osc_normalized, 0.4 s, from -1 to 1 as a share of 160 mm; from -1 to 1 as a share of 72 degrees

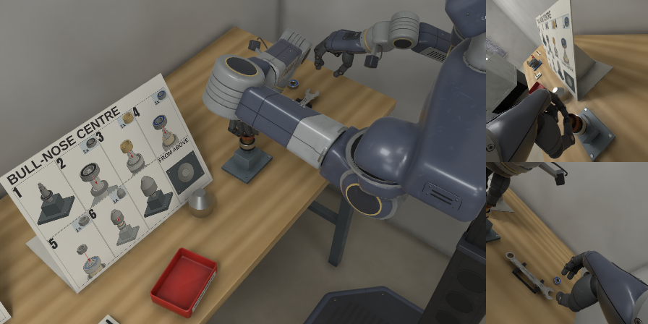R 429 -239 152, 28 -2 -96, 95 17 27, 33, tips 15 23 125, 24 71 126, 6 70 125, -10 40 66, -21 40 59. L 473 53 117, 0 0 -100, -25 -97 0, 5, tips 16 -33 107, 18 -59 109, 6 -45 63, -10 -42 56, -22 -42 51. Base. Camera -100 815 1077, 41 -53 -75, -79 -61 0

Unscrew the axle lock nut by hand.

[0.000, 0.000, 0.000, 0.000, 0.000, 0.000, 0.31, 0.000, 0.000, 0.000, 0.000, 0.000, 0.000, 0.000, 0.000, 0.000, 0.000, 0.000, 0.000, 0.000, 0.000, 0.000, -0.002, -0.005, 0.000, -0.002, -0.001, 0.194, 1.00, 0.000, 0.000, 0.000, 0.000, 0.000, 0.000, 0.000, 0.000, 0.000, 0.000, 0.000, 0.000, 0.000, 0.000, 0.000, 0.000, 0.000, 0.000]
